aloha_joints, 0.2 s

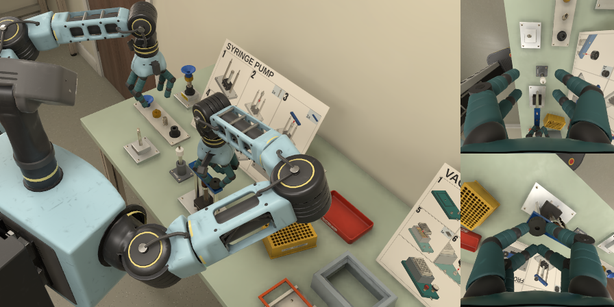R joints 115 41 -108 117 -79 78 148, 421 -116 166, 8 2 -100, -25 97 0, 20, tips 19 -18 130, 19 18 130, -19 6 126, -19 -6 126. L joints 114 36 -99 89 -71 95 34, 497 149 253, 0 1 -100, 94 -33 0, 51, tips 19 34 131, 19 -34 131, -19 -34 131, -19 34 131. Torso joints 756. Base. Camera -255 -612 1069, 59 40 -70, 56 -83 0
[1.993, 0.623, -1.735, 1.560, -1.237, 1.665, 0.590, 0.46, 0.019, 0.034, 0.131, 0.019, -0.034, 0.131, -0.019, -0.034, 0.131, -0.019, 0.034, 0.131, 1.999, 0.720, -1.889, 2.040, -1.376, 1.364, 2.584, 0.18, 0.019, -0.018, 0.130, 0.019, 0.018, 0.130, -0.019, 0.006, 0.126, -0.019, -0.006, 0.126, 0.756, 0.000, 0.000, 0.000]

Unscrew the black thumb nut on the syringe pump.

[1.993, 0.623, -1.735, 1.561, -1.237, 1.664, 0.591, 0.46, 0.019, 0.034, 0.131, 0.019, -0.034, 0.131, -0.019, -0.034, 0.131, -0.019, 0.034, 0.131, 1.954, 0.733, -1.844, 2.043, -1.366, 1.360, 2.003, 0.05, 0.019, -0.002, 0.124, 0.019, -0.006, 0.119, -0.019, -0.005, 0.121, -0.019, 0.005, 0.121, 0.756, 0.000, 0.000, 0.000]
